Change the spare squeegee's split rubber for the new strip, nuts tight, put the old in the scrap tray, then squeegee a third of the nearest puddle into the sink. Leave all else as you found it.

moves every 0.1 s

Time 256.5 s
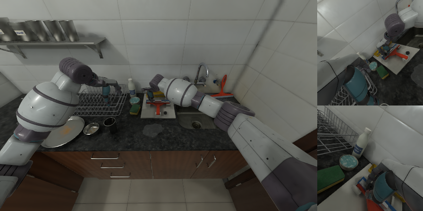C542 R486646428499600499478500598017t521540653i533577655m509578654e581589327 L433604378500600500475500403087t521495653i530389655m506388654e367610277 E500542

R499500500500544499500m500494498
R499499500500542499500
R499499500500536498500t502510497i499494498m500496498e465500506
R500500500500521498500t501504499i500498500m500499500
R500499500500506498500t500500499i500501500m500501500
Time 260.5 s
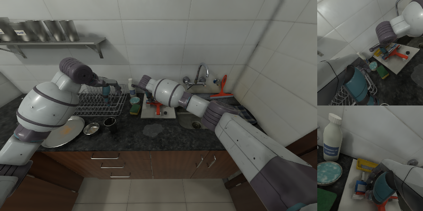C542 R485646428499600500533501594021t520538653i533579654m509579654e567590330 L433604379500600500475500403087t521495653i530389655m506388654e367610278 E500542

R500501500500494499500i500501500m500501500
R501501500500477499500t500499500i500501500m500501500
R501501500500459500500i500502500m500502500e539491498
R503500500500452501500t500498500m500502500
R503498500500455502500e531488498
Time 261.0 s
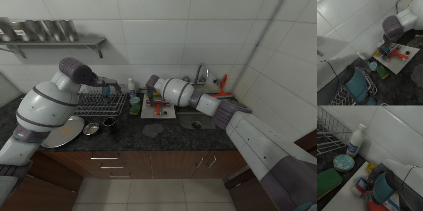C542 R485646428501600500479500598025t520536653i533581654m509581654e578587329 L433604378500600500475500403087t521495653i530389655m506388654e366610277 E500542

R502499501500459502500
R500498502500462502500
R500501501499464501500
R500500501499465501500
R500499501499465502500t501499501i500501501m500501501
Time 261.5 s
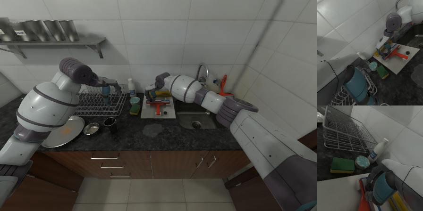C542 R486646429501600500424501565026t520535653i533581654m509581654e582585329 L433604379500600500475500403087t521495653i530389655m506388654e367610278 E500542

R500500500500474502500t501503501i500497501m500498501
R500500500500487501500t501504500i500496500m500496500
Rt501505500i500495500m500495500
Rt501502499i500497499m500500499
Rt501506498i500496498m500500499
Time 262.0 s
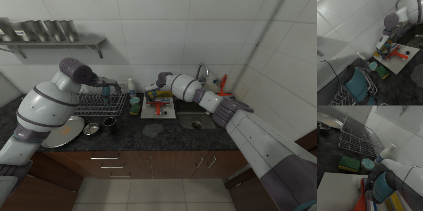C542 R486646429500600500414500550021t521538653i534579655m509578654e579586329 L433604379500600500475500403087t521495653i530389655m506388654e367610278 E500542

Rt501508498m500499499
hold
Ri499495499
R499499500500507500500t501507498i499494499m500498499e505496500
R499499500500517500500
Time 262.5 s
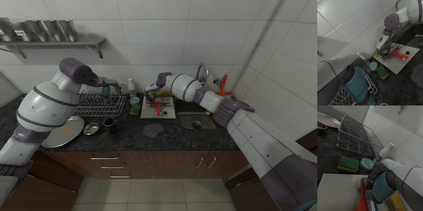C542 R486646429500600500417500556019t521539653i534579655m509578653e580585329 L433604379500600500475500403087t521495653i530389655m506388654e367610277 E500542

R499499500500526500500t501509498i499494499m499497499e512501497
R500501499500531500500t502510497i499494498m499496499
R500500499500534500500t503512497i499493498
R500499499500536500500t503512497m500495499
R499500499500538500500
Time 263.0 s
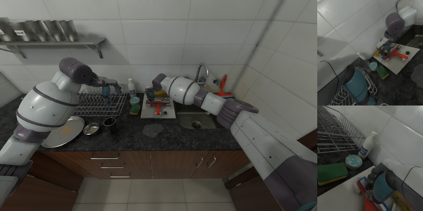C542 R486646428499600499461501592017t520540653i534578655m509577654e583586328 L433604378500600500475500403087t521495653i530389655m506388654e367610278 E500542

R498500500501541499500i499492498
R498499500501543499500t503512497e473504504
R499499500500542498500
R499499500500539498500t503511497i498493498
R498500500500526498500t501505499i499497499m500498499
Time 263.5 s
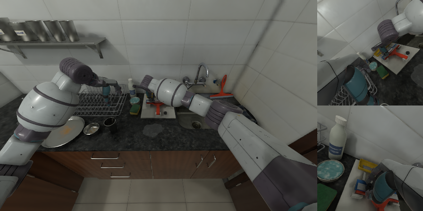C542 R485646429499600500529501596017t520540653i534578655m509577654e570589330 L433604379500600500475500403087t521495653i530389655m506388654e367610278 E500542

Rt500499500i500501500m500501500
R500500500500500499500
R500500499500496499500i500501500m500501500
R500500499500481500500t501500500i500501500m500501500e519497499
R500500500500462500500t500498500i500502500m500502500e537491498
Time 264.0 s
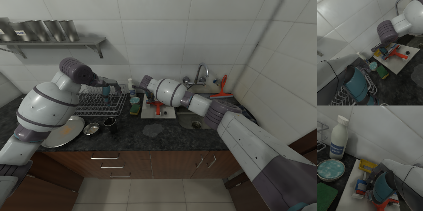C542 R485646429500600500516500599021t520538653i534580655m509579654e570589330 L433604379500600500475500403087t521495653i530389655m506388654e367610278 E500542

R503500500500452500500t500496500i500504500m500504500e542487498
R503499500500454501500i500503500
R502499500500458502500
R500500501499461502500t501499500
R500500502499463501500t501499500e504495500
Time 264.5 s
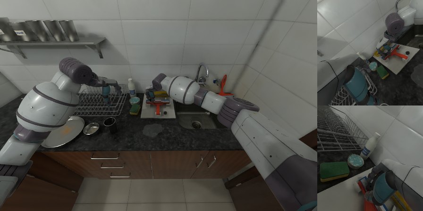C542 R485646429501600500444501583028t520534653i534583655m509583654e583584329 L433604378500600500475500403087t521495653i530389655m506388654e366610278 E500542

R500499501500465501500i499500500
R501500501500466502500
R501500501499472502500t501503500i499496499m500498500
R500500501499484501500t501504500i500494499m500496500
Ri500495500m500496500
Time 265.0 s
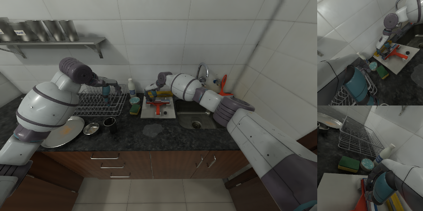C542 R486646429500600500414500550023t521537653i534579654m509581654e579584330 L433604378500600500475500403087t521495653i530389655m506388654e367610277 E500542

Rt500503500i500496500m500496500
Rt500499500i500501500m501500500
Rt500503499i500500499m500499499
Rt501507498i499498499m500498499
Rt501505499i500498500
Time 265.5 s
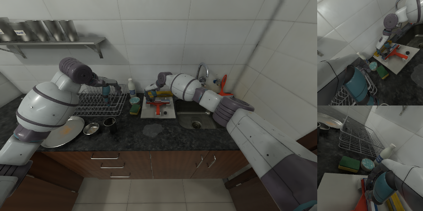C542 R486646429500600500414500551020t521538652i533579654m509579654e579584330 L433604378500600500475500403087t521495653i530389655m506388654e367610278 E500542

hold
Rt500505499i500497499m500497499
Rt500507499m500496499
Ri499497499
Rt501508498i499496499
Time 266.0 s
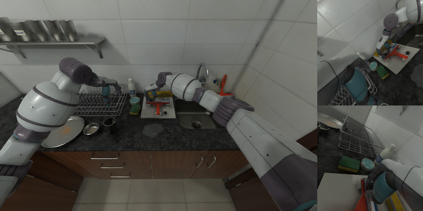C542 R486646429500600500414500551019t521539653i534578654m509579654e579584330 L433604378500600500475500403087t521495653i530389655m506388654e367610278 E500542

Rm500496499
hold
R501500500500505500500m500495498
R501500499500515500500
R501501499500524500500
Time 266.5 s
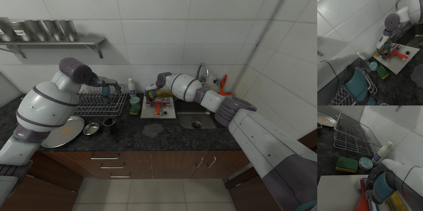C542 R486646429500600499421500562019t521539653i533578654m509578654e581584329 L433604378500600500475500403087t521495653i530389655m506388654e367610277 E500542

R500500498500531500500t501509498i499496499e509512493
R500500499500535500500t501510497i499495499m499495498
R499501499501538500500t501512497i499494499m499494498
R499501500501540499500
R499501499500542499500
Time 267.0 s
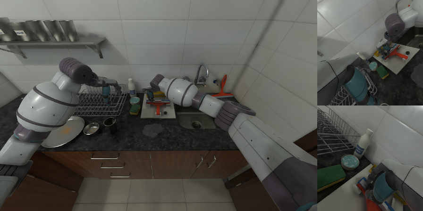C542 R486646428499600499474500597018t521540652i533577654m508578654e582589328 L433604379500600500475500403087t521495653i530389655m506388654e367610278 E500542

R499501499500544499500i499494498m500493498
R499501500501542499500
R500500501501539498500t501510497m500494498
R500500500500526498500t501505499i500498500m500498499
Rt500501500i500501500m500501500
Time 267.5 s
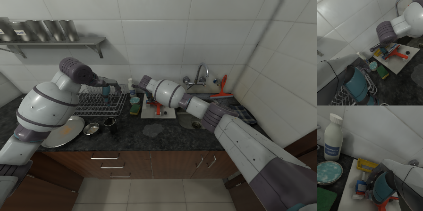C542 R486646428499600500533500594018t521539653i534577654m509578654e568592329 L433604378500600500475500403087t521495653i530389655m506388654e367610278 E500542

R501500500500500499500t501500500m500501500
R501501500500496499500t500499500i500501500m500501500
R501501499500481499500i500501500m500501500e519496499
R501501499500462500500t500498500i500502500m500502500e537491498
R502500499500452501500t500497500i500504500m500504500e543487498
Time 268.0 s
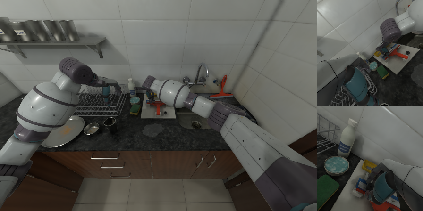C542 R486647428501600500498500600023t521537653i534580654m509581654e574591329 L433604379500600500475500403087t521495653i530389655m506388654e367610278 E500542

R502499500500454501500m500503500
R501498500500459502500t500499500i500502500m500501500
R500499500499461502500t500499500
R501499501499463502500t500499500
R500499502500465502500t500498500
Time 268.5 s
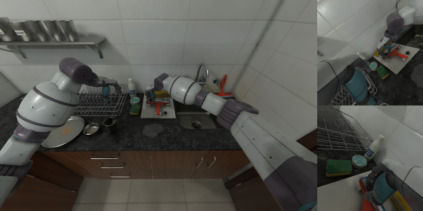C542 R486647428501600500434501575028t521534653i534583654m509583654e583587328 L433604378500600500475500403087t521495653i530389655m506388654e367610278 E500542

R500499502500466501500
R500499501500471501500t501503500i500497500m500497500e486497504
R499499501499484501500t501504500i500495500m500495500
R500499501499495501500t501504500
Rt500503500i499500500m500496500
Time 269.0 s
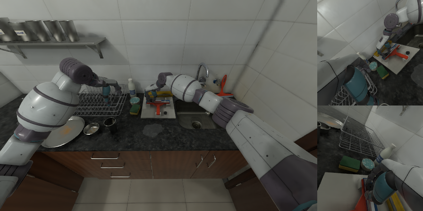C542 R486647429500600500414500550021t521537653i534579655m509578654e579586329 L433604379500600500475500403087t521495653i530389655m506388654e367610278 E500542

Rt500501500i499499500m501500500
Rt501506499i499497499m500498499
R500500500t501510497i500494498m500496497
Rt501507498i500496499m500496498
Rt501508498i500495499m500495499
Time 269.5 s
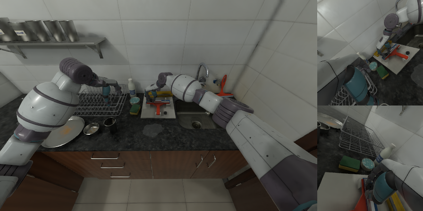C542 R486647429500600500414500551018t522539653i534578654m509577654e579586329 L433604379500600500475500403087t521495653i530389655m506388654e367610278 E500542

hold
R500500500500505500500i499495499
R500500499500515500500t501509498i499495499
R500500499500524500500t501510498
R500499499500531500500i499495499m500495498e511504496
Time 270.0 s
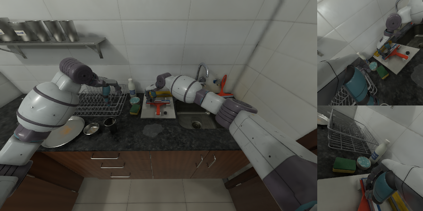C542 R486647429500600499428500569018t521539653i534577655m509577654e582586329 L433604379500600500475500403087t521495653i530389655m506388654e367610278 E500542

R500499500500535500500t501512497i499494498m499494497
R499500500501538499500t502513496i499493498
R498500500501540499500
R498500499501542499500m500494498
R498499499500544499500e474505504
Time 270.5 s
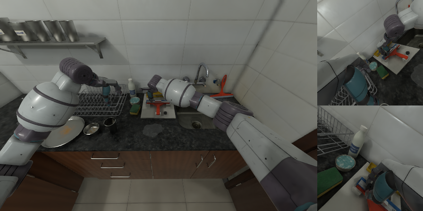C542 R486647428499600499481500598017t521539653i534577655m508577654e580590328 L433604379500600500475500403087t521495653i530389655m506388654e367610278 E500542

R499499499500542499500
R499499500500539499500t502511497i499494498m500494498
R499500500501526498500t501505499i499497499m500497499
R499500500501510498500t499500500i500501500m499500500
R501500500500500498500t500499500m500501500
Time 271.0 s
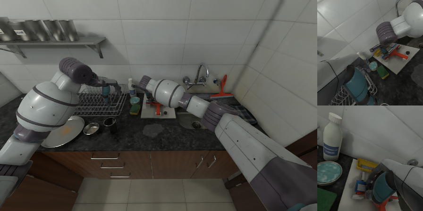C542 R486646428499600500533500595019t521538653i534578655m508577654e568591329 L433604378500600500475500403087t521495653i530389655m506388654e367610278 E500542

R501500500499496499500i500501500m500501500e503495501
R501500500500482500500t500499500i500501500m500501500
R500500500500462500500t500498500i500502500m500502500e536492497
R502501500500452500500t500496500i500504500m500504500e541488497
R503499501500454501500t500497500
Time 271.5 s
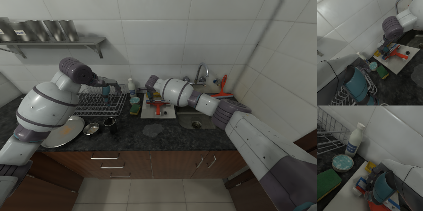C542 R486647428502600500482500598026t521535653i534582655m509581654e578587329 L433604378500600500475500403087t521495653i530389655m506388654e366610278 E500542

R502500500500459502500
R500500500499461502500t500499500m500501500
R500500501499463502500
R500499501499465502500e498496502
R500500500500466501500
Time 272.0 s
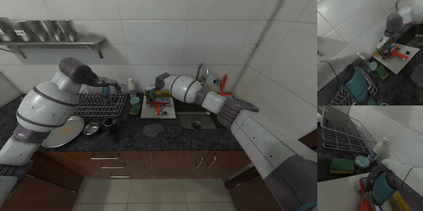C542 R486646428501600500426501567029t521534653i534583655m509582654e583585329 L433604378500600500475500403087t521495653i530389655m506388654e367610277 E500542

R500499500500471501500t500503500i500496500m500497500
Rt500505500i500495500m500495500
R500500500499495501500i500495500
Rt500504500i500499500m500496500
R500500500t501502499i499498499m500499499
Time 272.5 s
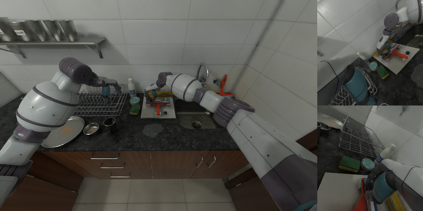C542 R486646428500600500414500550021t521538653i534579655m509578655e579585329 L433604378500600500475500403087t521495653i530389655m506388654e367610278 E500542

Rt501507498i499496499m500498499
Rt501508498m500497498
Ri499496499
Rt501508498i499495499m500496499
Ri499494499
R500500500500505500500t501509498m500496499
R500500500500515500500
R500501500500524500500m500496498
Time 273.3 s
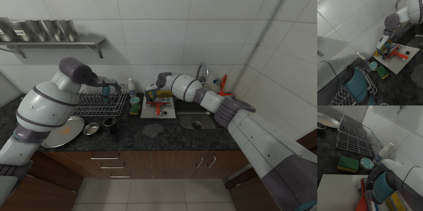C542 R486646428500600500418500558018t521539653i534577655m509577654e581585329 L433604378500600500475500403087t521495653i530389655m506388654e367610278 E500542

R500501500500530500500t501510497i499494498m500495498
R500501500500534500500t502512497i499493498e505503497
R499501499500536499500t502513497m500495498
R499500499501538499500
R498501499501540499500m500494498
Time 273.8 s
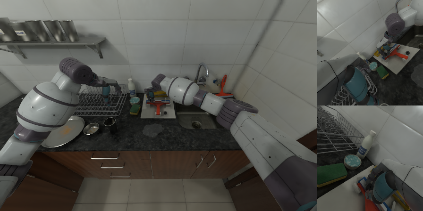C542 R486647429499600499465500594018t521539653i534577655m509577654e582587328 L433604379500600500475500403087t521495653i530389655m506388654e367610278 E500542

R498501499500542499500
R499501500500542499500e468503505
R499501500500540499500
R500500500500529498500t501506498i499497499m500497499
R500501499t500501500i500500501m500501500
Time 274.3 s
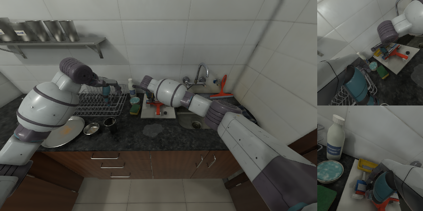C542 R486647429498600500528501596018t520539653i534577655m509577654e569589330 L433604379500600500475500403087t521495653i530389655m506388654e367610278 E500542

R501501499500501498500t500499500i500501500
R501501498500497499500m500501500
R501501499500485500500t500499500i500501499m500501500
R500501500500466500500i500501500e532494498
R501501500500453500500t500496500i500504500m500505500e541486498
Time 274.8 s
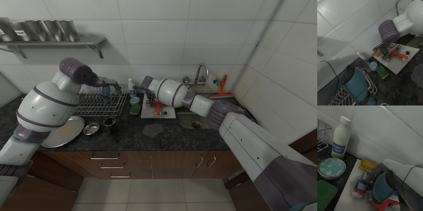C542 R486647428500600500511500599022t520537653i534579655m509579654e574589329 L433604379500600500475500403087t521495653i530389655m506388654e367610278 E500542

R502499500500454501500m500505500
R502498501499459502500m500503500
R500500501499462502500t501499500
R500499502500463501500
R500499502500465501500e500496502
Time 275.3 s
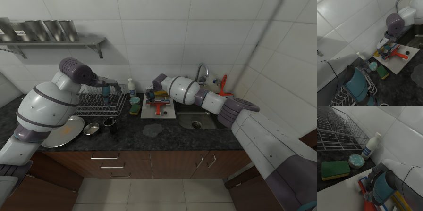C542 R486647428501600500442501581029t521534653i534583655m509583654e584584329 L433604379500600500475500403087t521495653i530389655m506388654e367610278 E500542

R501499502500466502500t500499500
R501499501499469502500t500502500i500497499m500499500
R500498501499479501500t500505500i500493499m500495500
hold
Rt500504500m500495500
